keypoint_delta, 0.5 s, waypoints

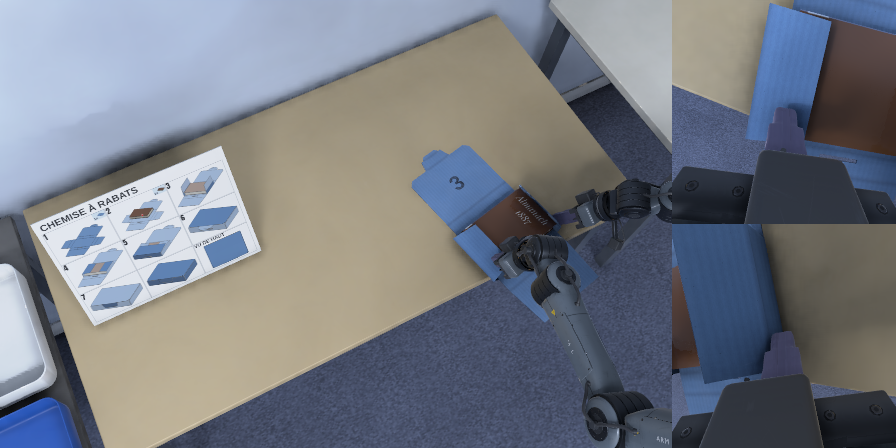R 541 1487 714, -51 84 19, 76 33 57, 0. L 378 1469 598, -23 93 30, 77 -2 64, 0. Base. Camera 1520, 0 90 43, 100 0 0

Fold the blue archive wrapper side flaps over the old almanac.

R516501517493496492499500498 L470487489520497515520501516 B500500500
